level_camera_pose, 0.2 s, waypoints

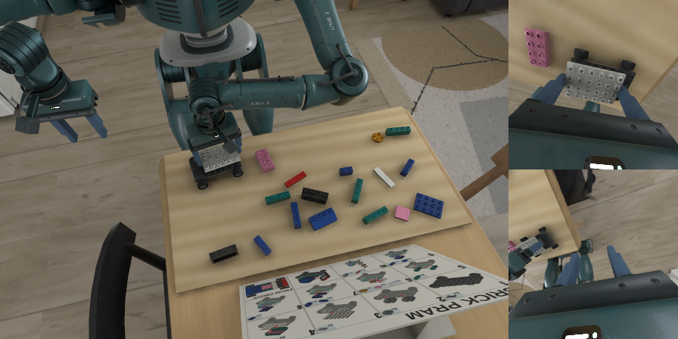R -368 511 394, 0 100 0, -99 0 -16, 50. L -121 677 443, 0 100 0, -94 0 -35, 95. Base. Camera 752, -4 86 50, 100 4 0
R408628348500600500401500484050 L470669361500600500406500465095 B500500500

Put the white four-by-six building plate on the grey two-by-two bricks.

L470671361500600500406500465083
